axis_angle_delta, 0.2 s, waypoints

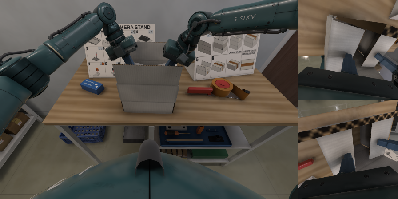R 552 -69 1043, 17 40 -90, -1 91 41, 0. L 557 68 1044, -17 -40 -90, 0 -91 40, 0. Base. Head 0 48. Camera 108 0 1353, 67 0 -74, 0 -100 0

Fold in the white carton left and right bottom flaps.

right position: 0.1 0.1 1.0; rotation: 1.00 0.00 0.00 1.5; gripper: 0.0
left position: 0.0 0.0 1.0; rotation: -0.95 0.31 0.00 1.6; gripper: 0.1
base: 0.0 0.0 0.0
